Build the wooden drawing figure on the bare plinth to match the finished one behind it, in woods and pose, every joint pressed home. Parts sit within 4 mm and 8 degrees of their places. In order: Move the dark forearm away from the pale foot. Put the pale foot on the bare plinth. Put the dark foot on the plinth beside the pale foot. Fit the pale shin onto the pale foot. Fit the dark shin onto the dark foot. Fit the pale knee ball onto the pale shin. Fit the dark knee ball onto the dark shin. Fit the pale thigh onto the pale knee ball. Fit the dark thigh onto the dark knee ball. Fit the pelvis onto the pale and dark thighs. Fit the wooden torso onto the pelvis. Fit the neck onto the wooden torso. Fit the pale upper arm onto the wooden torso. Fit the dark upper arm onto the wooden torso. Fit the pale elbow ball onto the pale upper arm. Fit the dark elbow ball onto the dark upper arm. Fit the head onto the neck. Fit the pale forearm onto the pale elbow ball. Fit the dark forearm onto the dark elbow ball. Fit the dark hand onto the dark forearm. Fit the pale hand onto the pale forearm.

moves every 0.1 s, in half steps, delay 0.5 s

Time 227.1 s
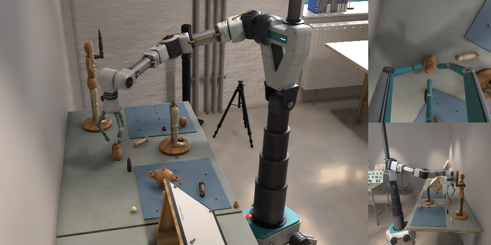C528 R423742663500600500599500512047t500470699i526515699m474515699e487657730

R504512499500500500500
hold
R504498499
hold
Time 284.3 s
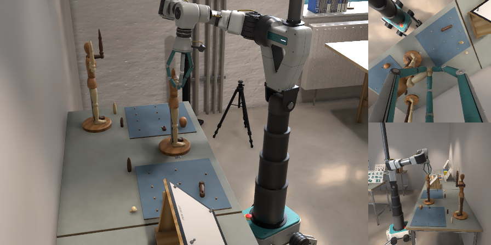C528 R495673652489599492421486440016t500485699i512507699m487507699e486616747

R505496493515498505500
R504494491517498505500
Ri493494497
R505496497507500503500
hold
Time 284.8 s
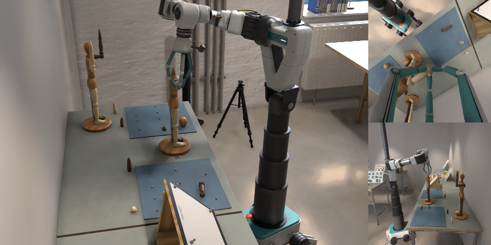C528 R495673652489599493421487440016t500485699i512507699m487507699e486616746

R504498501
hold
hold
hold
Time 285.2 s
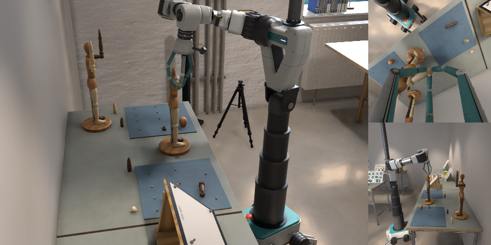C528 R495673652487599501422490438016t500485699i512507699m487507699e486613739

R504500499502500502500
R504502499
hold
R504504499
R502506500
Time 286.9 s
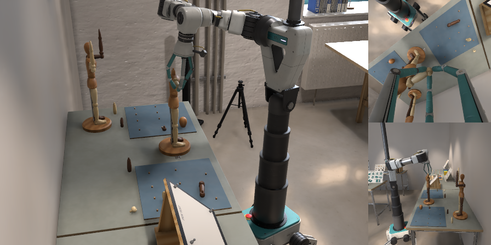C528 R494675652486599504422491438016t500485699i512507699m487507699e486614738

hold
R502500500
R502502500
R502504500t500510497i490493496m510491495
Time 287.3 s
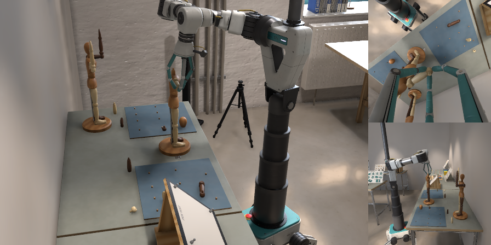C528 R495675652485599504422491438016t500485699i513507699m488507699e486614738

R504504499t500509498i491494497m509491496
Rt500507498i492495497m508492496
Rm508492497
Rt500509498
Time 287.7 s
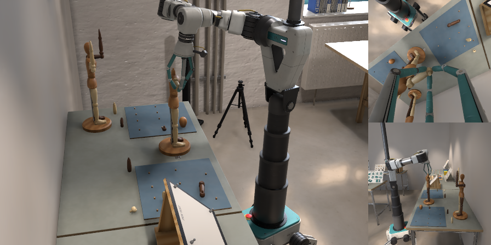C528 R495675652486599503422491438016t500485699i513507699m488507699e486614738

hold
hold
R502492500
R502486500
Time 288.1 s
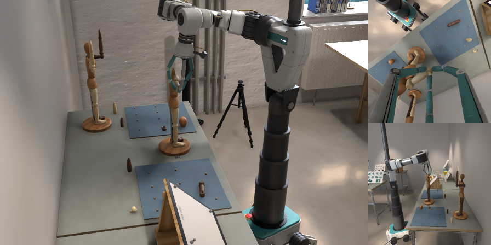C528 R495676652485599504422491438016t500485699i513507699m488507699e486615738

R502482502493500497500
R501484504487500495500
R499488506480500492500
R499490506478500492500
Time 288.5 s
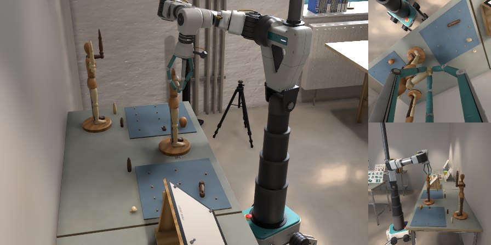C528 R495676652486599504422491438016t500485700i513507699m488507699e486615738

hold
R502496502493500497500
R504496499498500498500t500509497i492493497m509492496
Rt500511496i491492496m510491495
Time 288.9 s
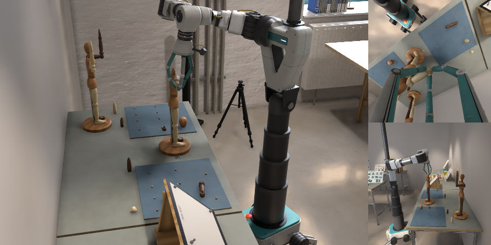C528 R495674652487599499422490439016t500485700i512507699m487507699e486615740

Rt500509497i493494498m509493497
R504498499i493494497
R504498497504500499500
R503498495510498500500
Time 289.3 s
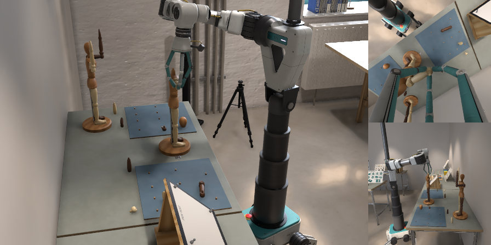C528 R494673652490599491421487440016t500485700i512507699m487507699e486617747

R503498493516498499500
R504498491520498498500
R505498493518498498500
hold
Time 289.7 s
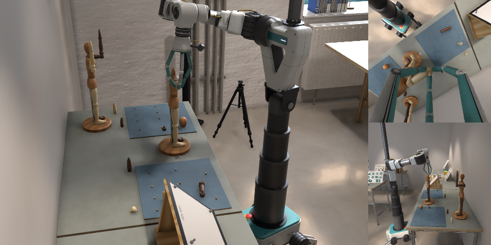C528 R494673652491599491421487440016t500485700i512507699m487507699e486617747

hold
hold
hold
Ri494494498
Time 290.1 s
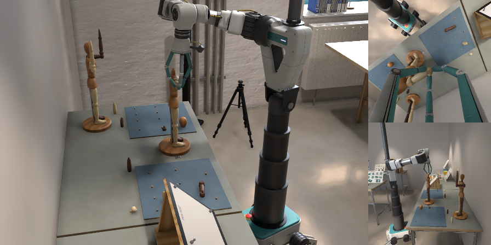C528 R494673652492600501422494438016t500485700i512507699m487507700e486615740

hold
R504498499501500504500
R504500499501502506500
hold
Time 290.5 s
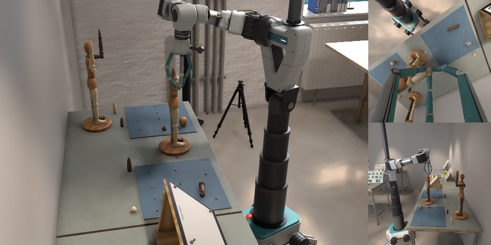C528 R494673652492600503422496438016t500485700i512507699m487507700e486615739

R506502499
R504504499
R504506499
R502504500
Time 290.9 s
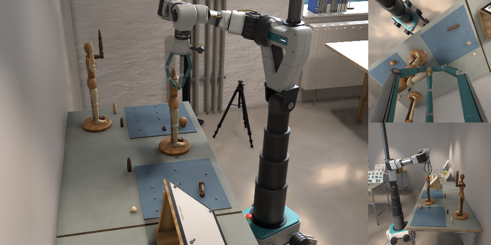C528 R494673652491600503422495438016t500485700i512507699m487507700e486615739

R502502502
R502500500
hold
R503500495
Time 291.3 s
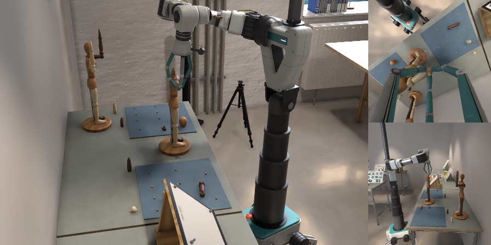C528 R494674652490599503422494438016t500485700i513507699m487507700e486615739

hold
R505500497
R506500499
R506500501
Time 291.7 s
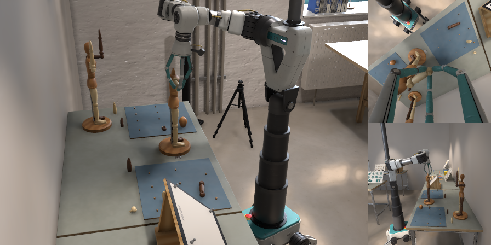C528 R494675652490599503422494438016t500485700i513507699m487507699e486615739

hold
R503500504
Ri493495497m508491496
R502500500
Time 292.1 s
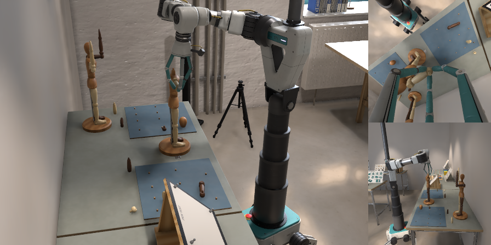C528 R494675652490599503422494438016t500485700i513507699m487507699e485615738

hold
R504502497
R504504497
hold
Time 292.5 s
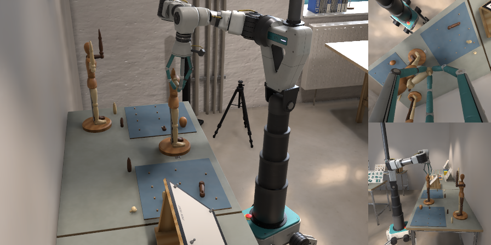C528 R494675652490599503422494438016t500485699i513507700m488507699e485615739

hold
hold
R504492499
R504486499i492496497
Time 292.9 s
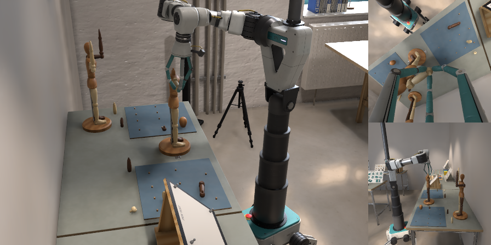C528 R494676652490599503422494438016t500485700i513507700m488507699e485615739

R504482499
R504480499e503488504
Re503488504
hold
hold
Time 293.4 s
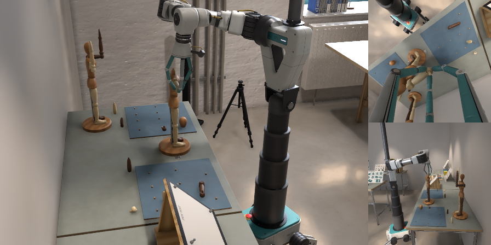C528 R494676652490599503422494438016t500485700i513507700m488507699e485615738

hold
R504496499
R504494501494500501500
R505492503488498500500
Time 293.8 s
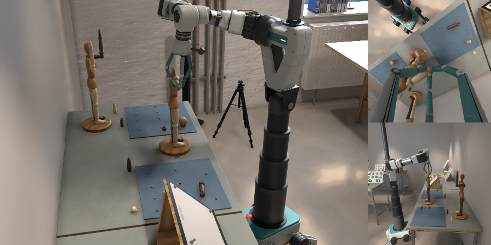C528 R494673652490599503422494438016t500485700i512507699m487507699e486614738

R506490507484496499500
R506490507483496497500
R505494505487498498500t500510497i494494498
R504500499
R504502497
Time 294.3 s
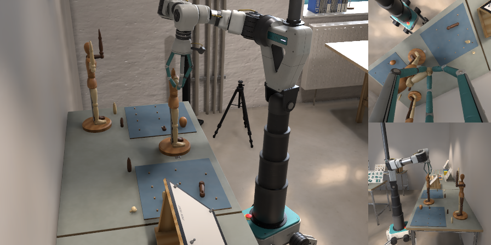C528 R495673652490599501422492438016t500485700i512507699m487507699e486614740

R504504497
R504504499
R504504499
R504504499
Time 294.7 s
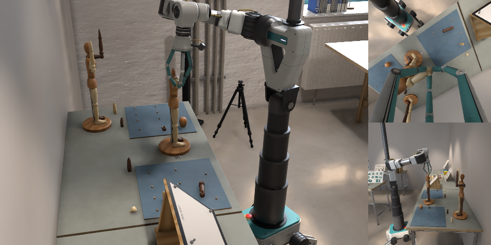C528 R495672653491599493423488438016t500485700i512507699m487507699e486615746

hold
R504502499
hold
hold
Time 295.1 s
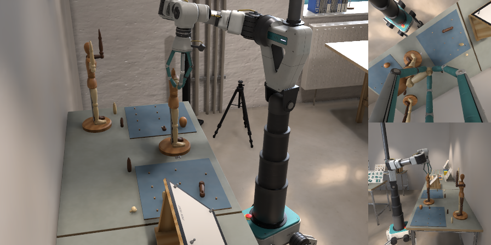C528 R495673652491599492423488438016t500485700i512507699m487507699e486616746

hold
hold
R502500500502500498500
R502502498502502498500
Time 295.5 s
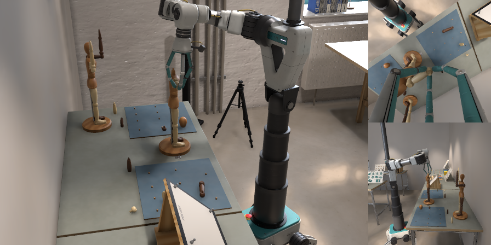C528 R495674652491599492423488438016t500485700i512507699m487507699e486617746

R502504498504502497500
R502504498
R504504497
R504504499502500502500
R504502499
Ri493494497m508493497
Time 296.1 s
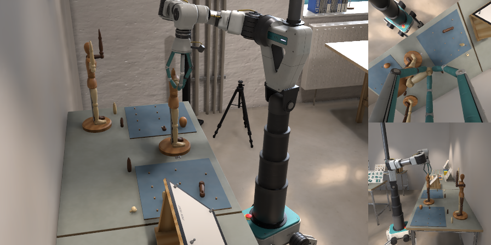C528 R495674652492599493422489438016t500485700i513507699m487507699e486617746

hold
hold
Rt500505498i496497498m504496498
Rt500499500i500500501m500499500
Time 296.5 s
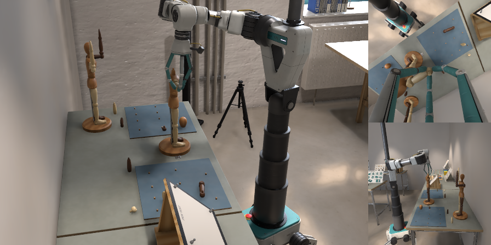C528 R495675652492600494422490438016t500485700i512507699m487507699e486617745

Ri501500500m499500500
Rt500499500i502501500m499501500
Rt500498500m498501500
Rt500497500i502501500m498501500
Rt500494500i506504500m494503500
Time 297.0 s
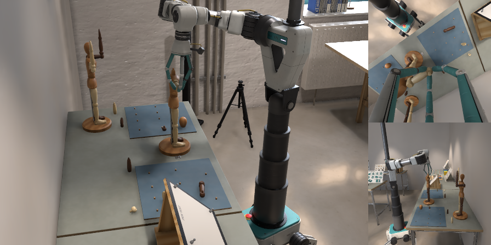C528 R495675652492600495422490438017t500485699i513507699m487507699e486617745

Rm495503500
hold
hold
hold
